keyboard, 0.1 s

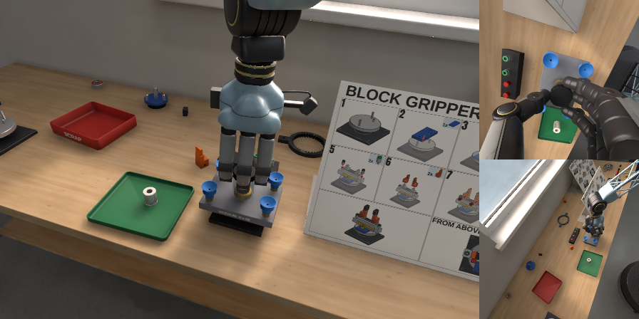R 31 350 429, -1 100 0, -9 0 -100, 38, tips 0 -28 176, 30 15 175, 0 33 179, -30 15 175. Camera 473, 4 61 79, 100 -6 0

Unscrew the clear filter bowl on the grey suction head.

> x13 thumb 0 -9 2 middle 0 9 3
